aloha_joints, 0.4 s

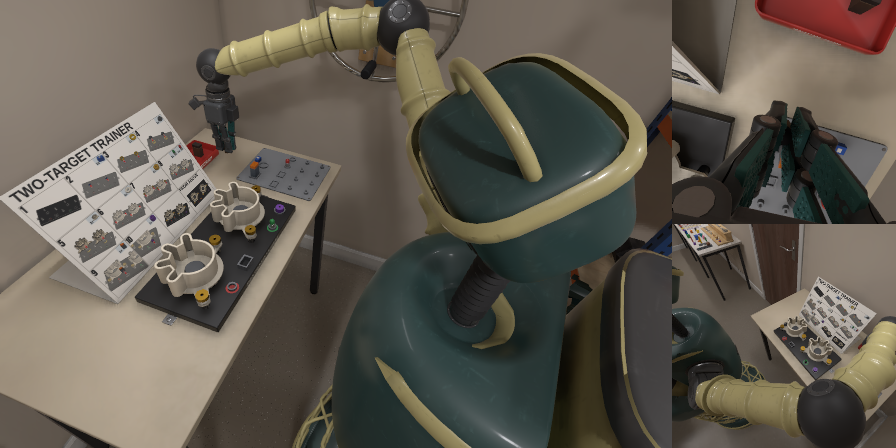R joints 137 34 29 88 -47 -68 12, 818 -331 119, -1 0 -100, 22 -98 -1, 8. Torso joints 420. Base. Camera 101 324 737, 31 -64 -70, -85 -51 9
[2.392, 0.585, 0.503, 1.534, -0.821, -1.190, 0.203, 0.07, 0.420, 0.000, 0.000, 0.000]

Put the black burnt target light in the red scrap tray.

[2.218, 0.477, 0.565, 1.269, -0.779, -1.220, 0.125, 0.00, 0.420, 0.000, 0.000, 0.000]
